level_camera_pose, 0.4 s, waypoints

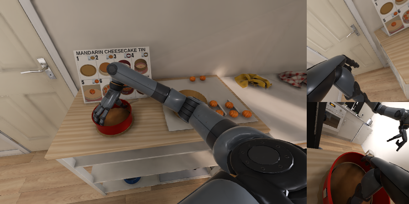R -194 469 408, 1 100 0, -62 0 -79, 96, tips 18 -26 114, 32 130 106, 6 131 108, -20 127 106. L -577 362 191, 1 100 0, 47 0 -88, 66, tips 17 11 123, 28 -100 125, 6 -44 75, -13 -40 67. Base. Head -28 43. Camera 516, 0 68 73, 100 0 0
R451617352501600500438500421096t500500500i500500500m500500500r500500500 L356591298501600500547500412066t500500500i500500500m500500500r500500500 B500500500 E500500

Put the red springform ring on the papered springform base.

R451620352501600500438501421096t508468463m500510492r497527471 L356591298501600500547500412067i501496499
